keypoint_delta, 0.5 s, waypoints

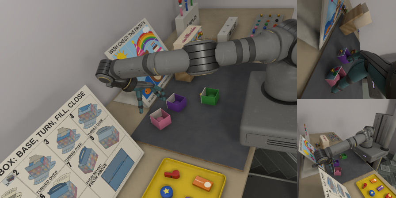R -103 597 742, 18 95 -25, 81 0 58, 81, tips 13 -10 103, 17 88 105, 3 89 106. Base. Camera 677, -12 61 79, 98 19 0

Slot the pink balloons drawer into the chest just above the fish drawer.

R509542490507499505493500492t500508501i500495501m500493499
